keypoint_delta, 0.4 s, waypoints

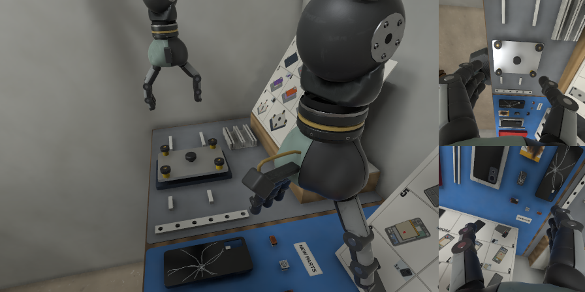R 99 271 225, 0 100 0, -57 0 82, 126, tips 0 -75 145, 23 74 147, 0 74 147, -23 74 147. L -127 243 635, 0 100 -1, 99 0 17, 99, tips 0 59 145, 23 -58 147, 0 -57 147, -23 -58 147. Base. Camera 464, -3 53 85, 100 5 0

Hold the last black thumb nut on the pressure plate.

done
